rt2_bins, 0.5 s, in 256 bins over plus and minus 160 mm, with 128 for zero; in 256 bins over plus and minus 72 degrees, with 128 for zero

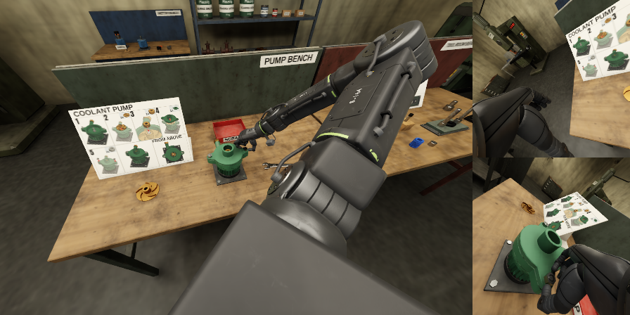R 340 -486 118, 7 0 -100, 93 35 7, 15, tips 14 19 91, 14 58 92, 5 36 62, -8 34 54, -18 33 49. L 559 102 305, 0 0 -100, -100 0 0, 81, tips 13 10 103, 18 -89 104, 3 -90 105, -11 -90 102, -24 -88 86. Base. Head -56 48. Camera 98 -67 599, 38 -56 -74, -83 -56 0

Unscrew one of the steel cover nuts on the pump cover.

0 126 127 128 139 129 29 208 128 128 128 128 128 128 128 128 128 128 128 129 128 128 129 128 128 128 128 128 128 0 128 128 128 128 128 128 128 128 128 128 128 128 128 128 128 128 128 128 128 128
